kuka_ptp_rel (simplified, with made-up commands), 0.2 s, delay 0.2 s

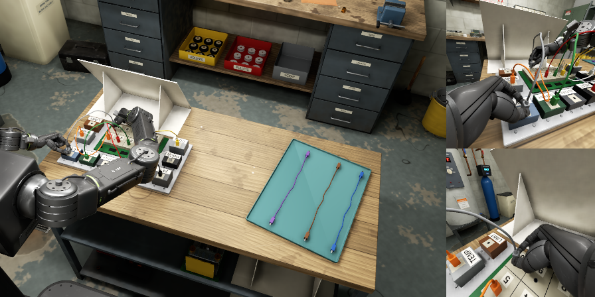R joints 64 20 -78 54 110 -35 3, 642 -6 73, -23 63 -75, 94 34 0, 1, tips 13 30 104, 14 49 105, 6 38 53, -8 36 47, -19 35 43. L joints 49 60 -87 115 7 -20 116, 462 104 58, 3 -73 -68, -100 0 -4, 0, tips 14 -30 105, 15 -49 105, 6 -38 52, -8 -36 47, -18 -35 43. Torso joints 794. Base. Camera -340 -719 1214, 65 17 -74, 30 -95 5

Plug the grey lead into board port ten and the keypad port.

R: GRIP(0.4)
L: PTP_REL {A1 -0.38, A2 -0.18, A3 0.20, A4 -0.35, A5 -0.27, A6 0.19, A7 0.04}
L: GRIP(0.0)
L: SET_thumb({thumb_x 0.5, thumb_y -1.1, thumb_z -1.0})
L: SET_index({index_x 0.6, index_y 3.0, index_z -1.9})
